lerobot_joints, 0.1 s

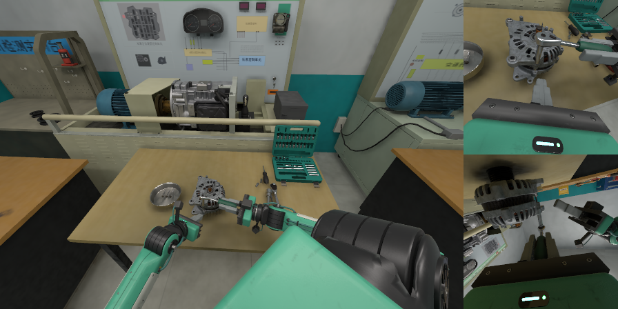R joints -31 45 0 116 -9 17 46, 466 -326 146, 86 51 0, -51 86 1, 21. L joints 29 2 -61 92 -150 49 -4, 507 -233 97, 32 -75 -57, -92 -39 0, 0. Torso joints 681. Camera 117 -61 735, 59 -52 -62, -67 -75 0
{"right_j1.pos": -31.1, "right_j2.pos": 44.8, "right_j3.pos": -0.2, "right_j4.pos": 115.8, "right_j5.pos": -9.2, "right_j6.pos": 16.9, "right_j7.pos": 46.0, "right_grip.pos": 19, "left_j1.pos": 28.9, "left_j2.pos": 2.4, "left_j3.pos": -60.8, "left_j4.pos": 92.5, "left_j5.pos": -149.9, "left_j6.pos": 48.9, "left_j7.pos": -3.8, "left_grip.pos": 0, "t1.pos": 681.2}

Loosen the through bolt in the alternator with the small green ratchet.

{"right_j1.pos": -27.4, "right_j2.pos": 53.8, "right_j3.pos": -3.7, "right_j4.pos": 110.2, "right_j5.pos": -7.6, "right_j6.pos": 26.4, "right_j7.pos": 50.3, "right_grip.pos": 0, "left_j1.pos": 28.9, "left_j2.pos": 2.5, "left_j3.pos": -60.7, "left_j4.pos": 92.7, "left_j5.pos": -149.9, "left_j6.pos": 48.9, "left_j7.pos": -3.8, "left_grip.pos": 0, "t1.pos": 681.2}
